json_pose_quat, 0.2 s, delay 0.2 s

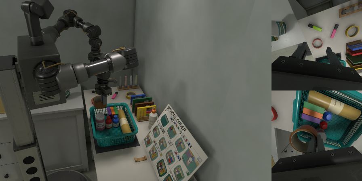R 373 -27 1037, 0 -1 -100, 36 -93 1, 6. L 440 351 1103, 0 0 -100, 78 -63 0, 69. Base. Camera 37 -1157 1820, 38 77 -51, 91 -42 4
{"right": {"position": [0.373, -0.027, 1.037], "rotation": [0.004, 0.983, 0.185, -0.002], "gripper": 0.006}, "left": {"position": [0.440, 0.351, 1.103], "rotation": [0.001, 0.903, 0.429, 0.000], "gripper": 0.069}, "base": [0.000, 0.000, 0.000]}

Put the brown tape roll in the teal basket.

{"right": {"position": [0.374, -0.021, 1.016], "rotation": [-0.002, 0.983, 0.181, 0.000], "gripper": 0.000}, "left": {"position": [0.440, 0.349, 1.103], "rotation": [0.000, 0.903, 0.429, 0.000]}}
